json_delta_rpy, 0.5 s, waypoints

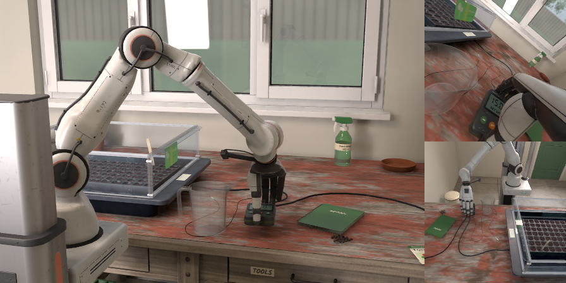R 457 -421 71, 0 0 -100, 99 12 0, 123, tips 22 -5 177, 30 138 178, 6 139 178, -18 139 172, -39 132 153. Camera -1033 -688 628, 94 26 -22, 27 -96 -1

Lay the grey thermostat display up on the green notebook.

{"arm": {"position": {"x": 62.0, "y": -88.9, "z": 32.3}, "rotation": {"roll": -0.2, "pitch": -0.3, "yaw": -11.7}, "grip": 0.79, "thumb": {"thumb_x": -0.5, "thumb_y": 24.6, "thumb_z": 2.7}, "index": {"index_x": -0.1, "index_y": -14.3, "index_z": 2.1}, "middle": {"middle_x": 0.1, "middle_y": -7.2, "middle_z": 0.0}, "ring": {"ring_x": 0.1, "ring_y": -3.4, "ring_z": 0.3}, "little": {"little_x": -0.4, "little_y": 1.9, "little_z": -0.2}}}
